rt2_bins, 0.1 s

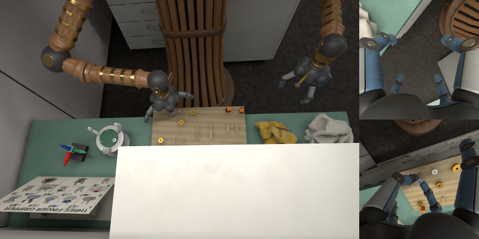R 427 -119 68, 0 0 -100, 88 47 0, 12, tips 0 -15 179, 125 0 172, 0 16 179, -126 0 172. L 340 500 109, 0 0 -100, -1 -100 0, 150, tips 0 85 179, 85 0 179, 0 -84 179, -84 0 179. Base. Camera 861 50 1125, -33 -10 -94, -1 99 -10

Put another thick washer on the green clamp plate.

0 128 128 128 128 128 128 255 128 128 128 127 128 128 128 128 128 129 128 129 128 128 128 128 128 128 59 128 128 128 128 128 128 128 128 128 128 128 128 128 128 128
